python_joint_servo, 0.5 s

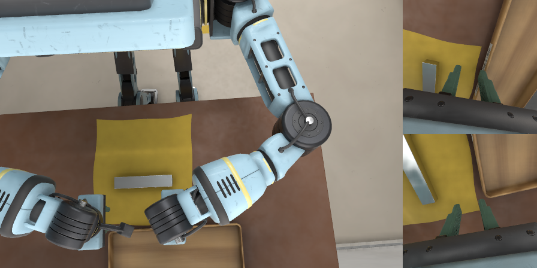R joints 131 22 -94 87 -82 90 -25, 551 -84 57, 0 0 -100, 100 -1 0, 34. L joints 127 23 -88 88 94 -95 -26, 550 93 59, 0 0 -100, 100 -1 0, 34. Torso joints 331. Base. Camera 527 155 893, -20 1 -98, 5 100 0
right.servo_j([2.285, 0.383, -1.636, 1.515, -1.429, 1.573, -0.434])
right.gripper.move(0.034)
left.servo_j([2.214, 0.409, -1.528, 1.536, 1.646, -1.649, -0.446])
left.gripper.move(0.034)
torso.move(0.331)
base.move(0.000, 0.000, 0.000)

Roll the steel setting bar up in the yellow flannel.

right.servo_j([2.248, 0.405, -1.688, 1.580, -1.467, 1.493, -0.404])
left.servo_j([2.169, 0.412, -1.583, 1.569, 1.598, -1.571, -0.419])
torso.move(0.329)
